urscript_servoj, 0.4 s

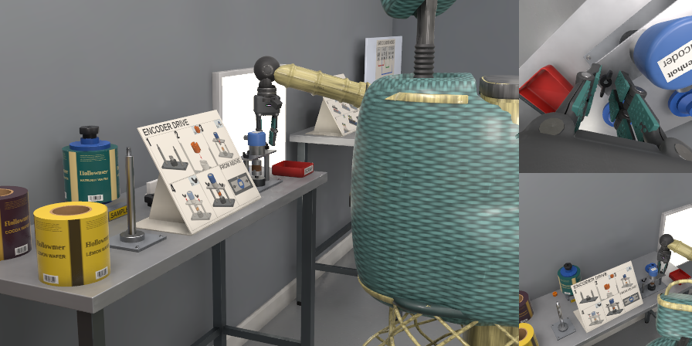R joints 147 90 49 106 95 105 -99, 561 -651 146, 0 1 -100, 90 43 1, 24. Torso joints 571. Camera 16 1579 519, 24 -95 -21, -97 -25 0
servoj([2.5591, 1.5675, 0.8624, 1.8457, 1.6523, 1.8338, -1.7233])
rq_move(200)
set_torso([0.571])

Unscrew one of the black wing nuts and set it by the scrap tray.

servoj([2.5595, 1.5665, 0.8626, 1.8492, 1.6533, 1.8341, -1.7194])
